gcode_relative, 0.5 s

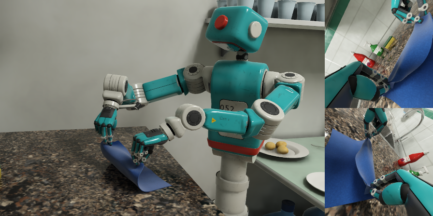R 408 -248 72, 0 0 -100, 96 28 0, 0, tips 11 26 82, 16 34 83, 4 32 82, -7 28 37, -14 27 34. L 482 -117 72, 26 -25 -93, -67 65 -36, 0, tips 11 -19 82, 15 -27 81, 3 -25 81, -7 -28 37, -15 -27 34. Camera 1068 246 360, -87 -44 -23, -46 89 5

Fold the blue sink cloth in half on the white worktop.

T1 G91 G1 X-14.1 Y7.4 Z-1.7
T2 G91 G1 X-10.4 Y7.7 Z-1.1 A7.7 B7.8 C0.5 S0.0
